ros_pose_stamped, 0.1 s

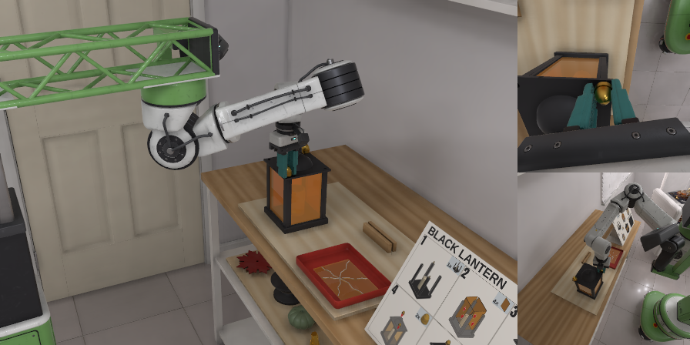R 698 142 214, 0 -1 -100, -99 -16 0, 24. Base. Camera -63 -1167 949, 41 80 -44, 89 -46 -1
pose: {position: {x: 0.6985, y: 0.1416, z: 0.2144}, orientation: {x: 0.762, y: -0.648, z: 0.002, w: 0.002}}
gripper: {position: 0.0243}
base: {forward: 0.0000, left: 0.0000, turn_left: 0.000}

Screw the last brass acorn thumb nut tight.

pose: {position: {x: 0.6988, y: 0.1418, z: 0.2143}, orientation: {x: 0.762, y: -0.648, z: 0.002, w: 0.002}}
gripper: {position: 0.0393}
